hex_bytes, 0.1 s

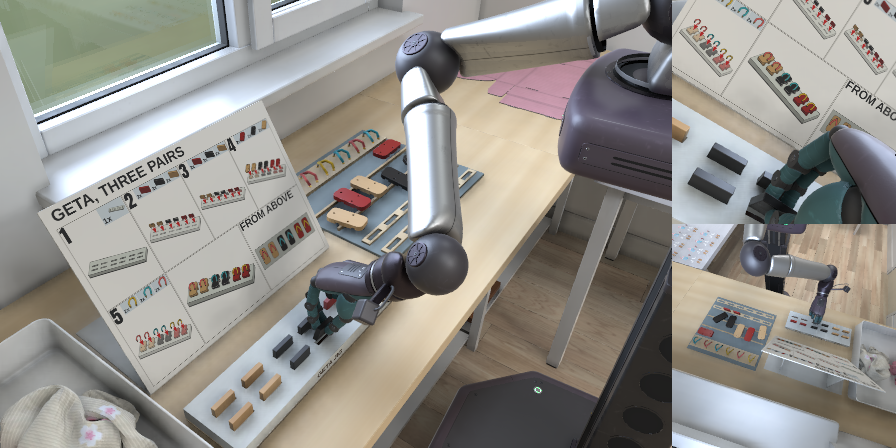R -17 646 586, -22 97 3, -77 -20 61, 4, tips 15 37 124, 24 55 125, 6 56 125, -11 43 56, -22 42 51. Base. Camera 703, 0 61 79, 100 0 0

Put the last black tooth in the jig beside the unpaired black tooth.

7FB7F88188307A982EFFF800800800800800800800800800800800800800800800800800800
